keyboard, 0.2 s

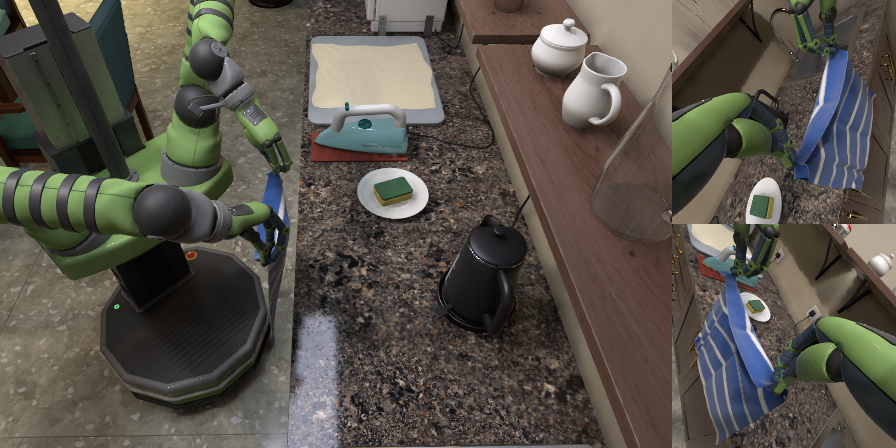R -122 710 534, 22 97 -4, 69 -13 71, 0, tips 14 36 146, 23 48 143, 6 50 143. L -123 710 772, 23 97 4, -70 14 70, 0, tips 14 -38 145, 22 -42 143, 6 -45 144. Camera 991, 1 76 65, 100 -1 0

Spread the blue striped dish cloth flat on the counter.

R> a2 f18 L> a2 f18
